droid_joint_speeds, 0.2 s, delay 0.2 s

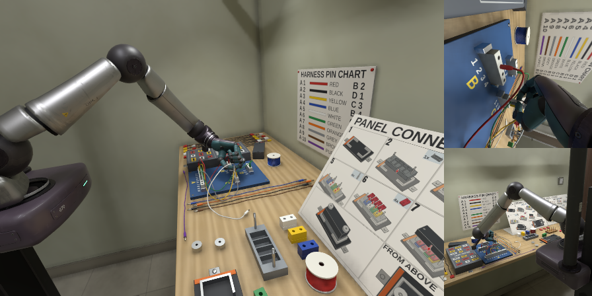R joints -28 64 15 75 -85 72 70, 611 176 57, 0 -79 -62, 100 0 0, 0, tips 16 39 105, 19 55 107, 6 43 70, -10 40 62, -21 40 57. Torso joints 663. Base. Camera 482 -495 405, 13 93 -35, 98 -18 -12

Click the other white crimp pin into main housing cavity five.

[0.01, 0.01, 0.00, -0.02, 0.00, -0.01, -0.01, 0.94, -0.004, 0.016, -0.001, 0.000, -0.012, -0.001, 0.000, 0.001, 0.014, 0.000, 0.000, 0.000, 0.000, 0.000, 0.000, 0.001, 0.000, 0.000, 0.00]
